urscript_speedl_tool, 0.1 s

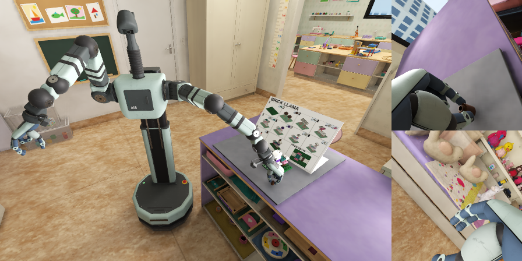R -625 419 539, 0 100 0, -87 0 -50, 47, tips 13 9 104, 20 69 105, 5 69 105, -8 34 55. L 360 715 617, 0 100 1, -85 0 53, 4, tips 12 -27 104, 13 -50 105, 5 -37 59, -8 -33 52. Base. Camera 752, -2 55 84, 100 3 0

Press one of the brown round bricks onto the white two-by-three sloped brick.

speedl(in_tool([0.000, 0.000, 0.000, 0.00, 0.00, 0.00]), a=5) # right
rq_move(105) # right
set_thumb([0.000, 0.000, 0.000]) # right
set_index([0.000, 0.000, 0.000]) # right
set_middle([0.000, 0.000, 0.000]) # right
set_ring([0.000, 0.000, 0.000]) # right
speedl(in_tool([-0.021, 0.006, -0.106, 0.00, 0.00, 0.00]), a=5) # left
rq_move(255) # left
set_thumb([0.000, 0.000, 0.000]) # left
set_index([0.000, 0.000, 0.000]) # left
set_middle([0.000, -0.001, -0.016]) # left
set_ring([0.000, 0.000, 0.000]) # left
set_base([0.000, 0.000, 0.00])
